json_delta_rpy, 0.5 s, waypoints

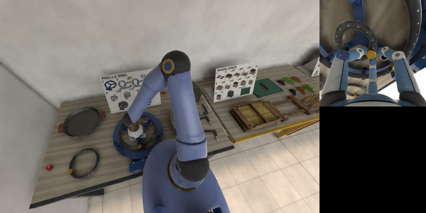R 336 198 71, 7 0 -100, -100 -2 -7, 17, tips 0 -22 146, 14 7 145, -10 7 145. Base. Camera 10 132 808, 57 -15 -81, -25 -97 0

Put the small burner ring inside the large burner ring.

{"arm": {"position": {"x": 0.4, "y": 0.0, "z": 0.4}, "grip": 0.18, "thumb": {"thumb_x": 0.0, "thumb_y": -4.7, "thumb_z": 0.5}, "index": {"index_x": 3.6, "index_y": 2.0, "index_z": 0.6}, "middle": {"middle_x": -4.2, "middle_y": 2.4, "middle_z": 0.9}}}
